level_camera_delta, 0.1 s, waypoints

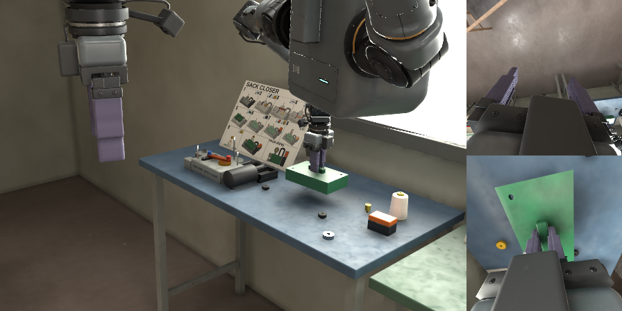R 278 625 1654, 0 100 0, -74 0 -68, 17. L -152 196 620, 0 100 0, -31 0 95, 94. Base. Camera 1550, 0 33 94, 100 -1 0

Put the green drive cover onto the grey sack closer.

R466484520500499500483 L500500500 B500500500
